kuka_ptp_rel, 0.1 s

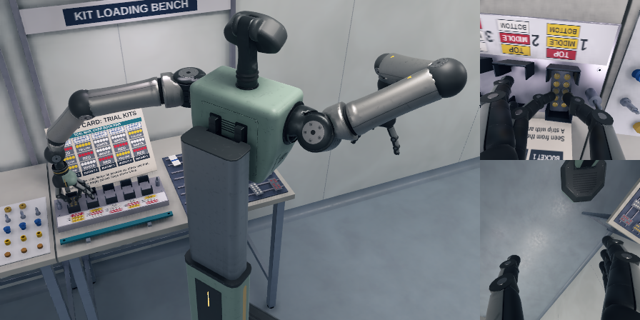R joints -28 128 32 129 -66 25 64, 410 -313 399, 0 0 -100, 0 100 0, 126, tips 0 -75 145, 23 74 147, 0 74 147, -23 74 147. L joints 94 135 -146 63 -39 23 -5, -173 700 56, 6 -4 -100, -83 56 -7, 10, tips 0 13 145, 23 -79 145, 0 -15 147, -23 -78 145. Torso joints 944. Base. Camera -956 -644 1312, 67 44 -60, 56 -83 1

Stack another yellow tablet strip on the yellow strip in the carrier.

L: GRIP(0.0)
L: SET_thumb({thumb_x 0.0, thumb_y 5.4, thumb_z 2.3})
L: SET_index({index_x 0.0, index_y -5.7, index_z -3.1})
L: SET_middle({middle_x 0.0, middle_y -5.8, middle_z 3.0})
L: SET_ring({ring_x 0.0, ring_y -6.8, ring_z -2.8})
